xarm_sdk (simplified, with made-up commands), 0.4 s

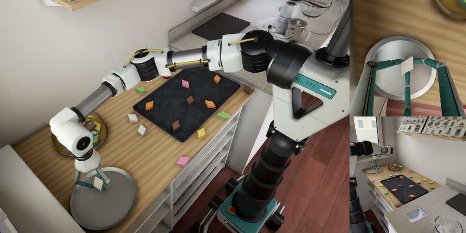R 590 -438 38, 0 0 -100, -97 24 0, 36, tips 0 -25 199, 21 11 199, -22 12 199. Base. Camera 699 83 915, -48 -47 -74, -70 71 0
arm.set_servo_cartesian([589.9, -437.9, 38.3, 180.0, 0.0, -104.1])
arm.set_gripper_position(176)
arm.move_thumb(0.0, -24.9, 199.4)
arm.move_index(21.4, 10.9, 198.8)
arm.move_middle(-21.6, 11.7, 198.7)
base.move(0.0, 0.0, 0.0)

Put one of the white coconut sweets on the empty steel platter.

arm.set_servo_cartesian([590.2, -436.8, 22.8, 179.8, -0.1, -104.2])
arm.set_gripper_position(105)
arm.move_thumb(0.0, -18.0, 197.5)
arm.move_index(17.2, 6.8, 197.6)
arm.move_middle(-15.9, 5.6, 196.6)
base.move(0.2, 0.2, 0.0)
